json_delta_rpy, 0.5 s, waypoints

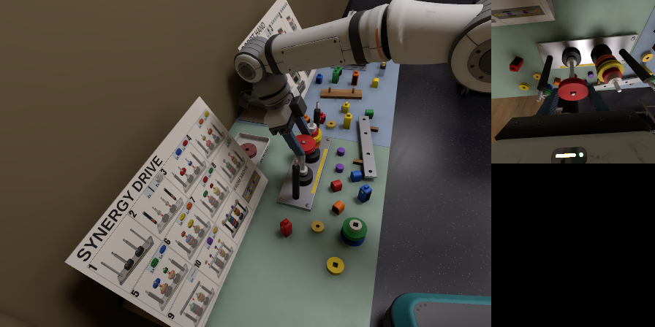R 593 -303 151, -42 12 -90, -28 -96 0, 56. Camera 621 206 638, 15 -66 -73, -99 -9 -12

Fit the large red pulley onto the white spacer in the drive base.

{"arm": {"position": {"x": -0.2, "y": 0.1, "z": -53.0}, "rotation": {"roll": 0.0, "pitch": -0.1, "yaw": 0.0}, "grip": 0.42}}
